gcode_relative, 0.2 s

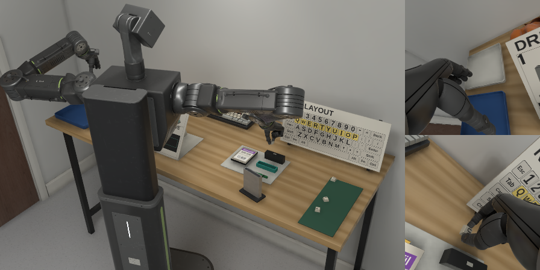R 341 -423 69, -1 -1 -100, 90 -44 0, 4, tips 13 28 105, 13 52 106, 5 37 60, -8 34 53, -18 33 48. L 397 382 276, 0 0 -100, -98 -18 0, 81, tips 13 10 103, 18 -89 104, 3 -90 105, -11 -90 102, -24 -88 86. Base. Camera -1190 -652 1096, 79 27 -54, 30 -95 -5

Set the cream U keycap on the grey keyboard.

T1 G91 G1 X36.6 Y36.8 Z0.9 A0.0 B0.1 C13.8 S0.0
